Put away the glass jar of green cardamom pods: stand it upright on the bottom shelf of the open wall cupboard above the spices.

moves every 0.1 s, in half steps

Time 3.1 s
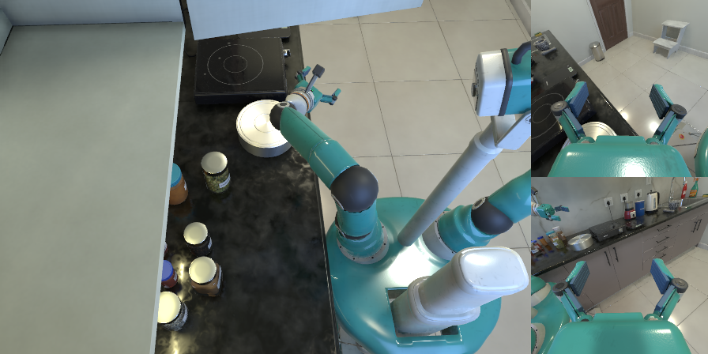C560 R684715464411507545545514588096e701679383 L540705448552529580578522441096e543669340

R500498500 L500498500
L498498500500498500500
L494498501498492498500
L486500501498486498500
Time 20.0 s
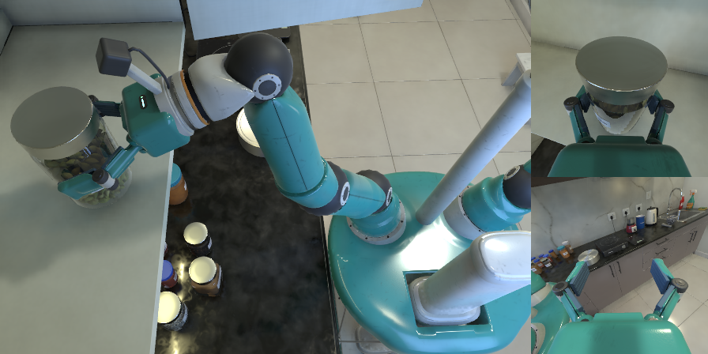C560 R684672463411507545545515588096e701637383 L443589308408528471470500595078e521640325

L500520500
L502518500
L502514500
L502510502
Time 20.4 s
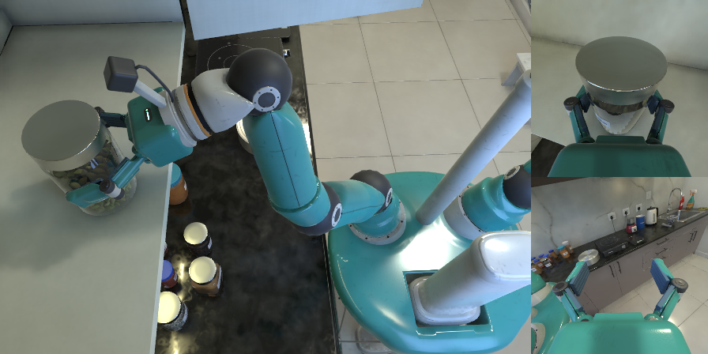C560 R684672463411507545545515588096e701637383 L443594308408528471470500595078e518646319

L500504502
L500502500
hold
hold
L500504500502500500518
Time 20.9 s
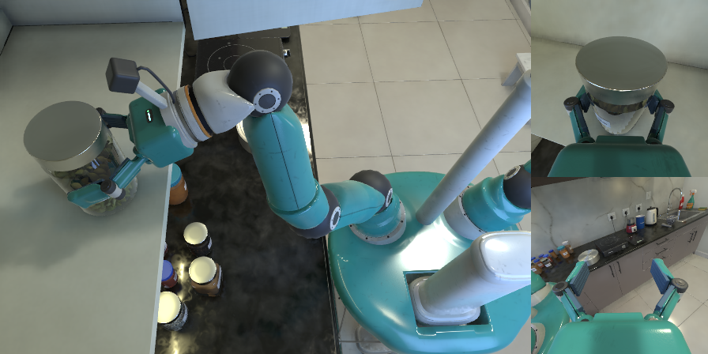C560 R684672463411507545545515588096e702637383 L443594308408527472470500596078e517647318

hold
L500504500502500498500
hold
hold
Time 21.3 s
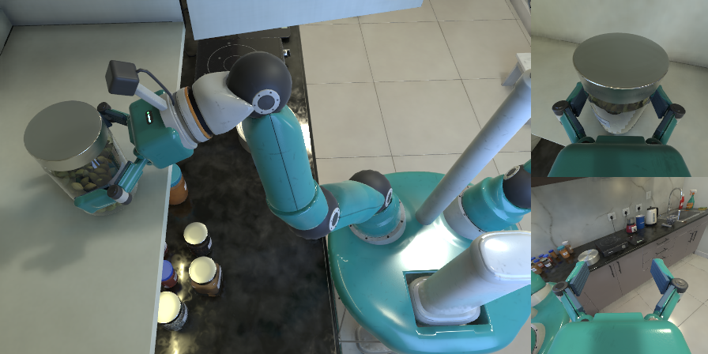C560 R684672464411507545545515588096e701637383 L443595308408528472471500596096e517647318

hold
hold
L506496501
L517496505
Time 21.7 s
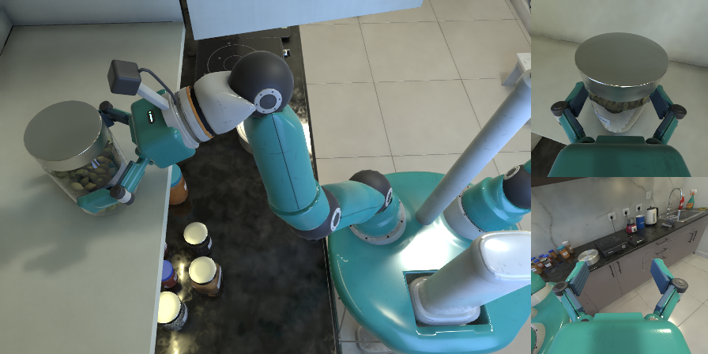C560 R684672464411507545545515588096e701637383 L444595308408528472471500596096e518647317

L532494508
L543492512
L554492516
L560492517
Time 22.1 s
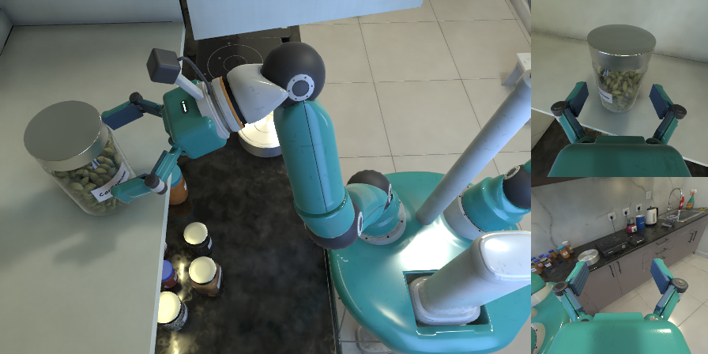C560 R684672464411507545545515588096e701637383 L454594311408528471470500595096e526645312

L562492517
L560494517
L556494518
L550494515
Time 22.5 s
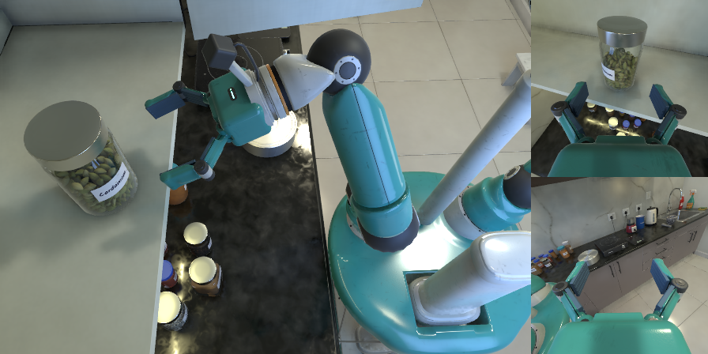C560 R684672463411507545545515588096e701637383 L467593315408528471470500595096e546640309

L541494513
L530494511
L522496506
L515496503
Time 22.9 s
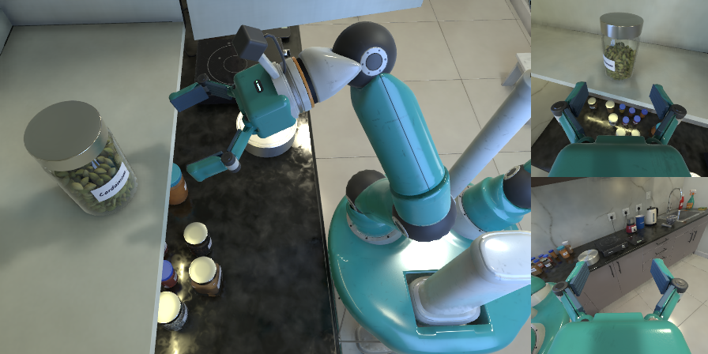C560 R684672464411507545545515588096e701636383 L473593317408528471470500595096e560636312

hold
hold
hold
hold
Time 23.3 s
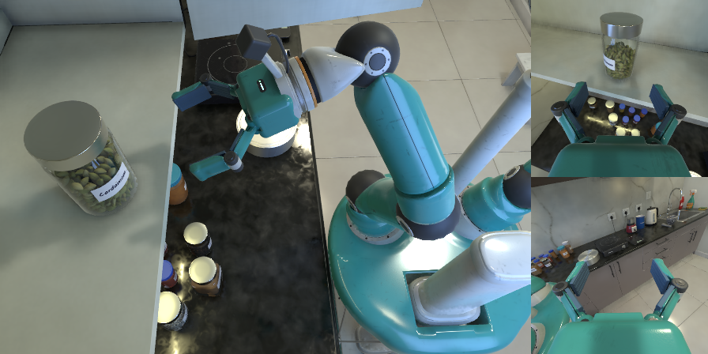C560 R684672463411507545545515588096e701637383 L473593317408528472471500596096e561636313

hold
hold
hold
hold
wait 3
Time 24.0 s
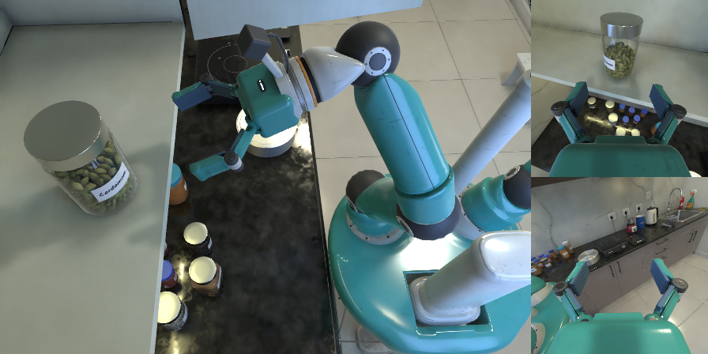C560 R684672464411507545545515588096e701637383 L473593317408528472471500596096e561636313

hold
hold
hold
hold
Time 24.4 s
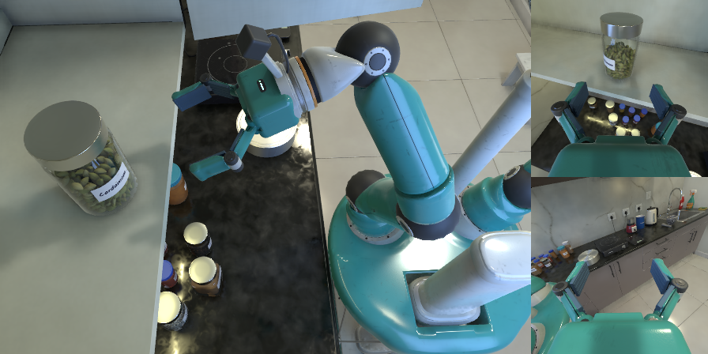C560 R684672464411507545545515588096e701637383 L473593317408528472471500596096e561636313

done
